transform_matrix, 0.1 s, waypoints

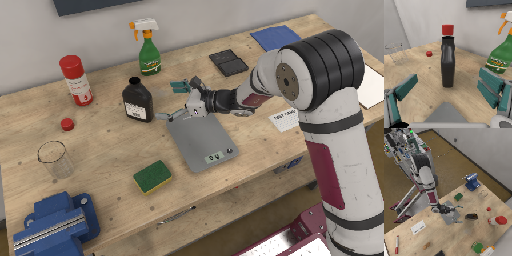R 394 -638 113, 66 -67 -34, -71 -71 0, 120. Camera 610 -82 743, -31 -53 -79, -89 45 5
matrix: 0.241 -0.709 0.663 0.394 -0.242 -0.705 -0.666 -0.638 0.940 0.000 -0.342 0.113; gripper: 0.120

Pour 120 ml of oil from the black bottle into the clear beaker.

matrix: 0.252 -0.707 0.660 0.401 -0.235 -0.707 -0.667 -0.645 0.939 0.013 -0.345 0.110; gripper: 0.103
